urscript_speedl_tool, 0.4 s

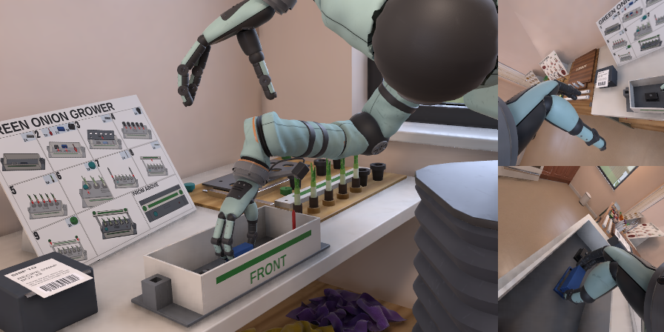R -34 376 915, 0 100 0, -66 0 -76, 45, tips 12 10 104, 20 67 105, 5 67 105. L -28 86 702, 0 100 0, 100 0 4, 81, tips 13 10 103, 18 -89 104, 3 -90 105. Base. Camera 421, -1 25 97, 100 5 0

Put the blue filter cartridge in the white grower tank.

speedl(in_tool([0.001, 0.005, 0.002, 0.00, 0.03, 0.00]), a=5) # right
rq_move(159) # right
set_thumb([0.000, 0.000, 0.000]) # right
set_index([0.000, 0.000, 0.000]) # right
set_middle([0.000, 0.000, 0.000]) # right
speedl(in_tool([0.000, 0.000, 0.000, 0.00, 0.00, 0.00]), a=5) # left
rq_move(0) # left
set_thumb([0.000, 0.000, 0.000]) # left
set_index([0.000, 0.000, 0.000]) # left
set_middle([0.000, 0.000, 0.000]) # left
set_base([0.000, 0.000, 0.000])
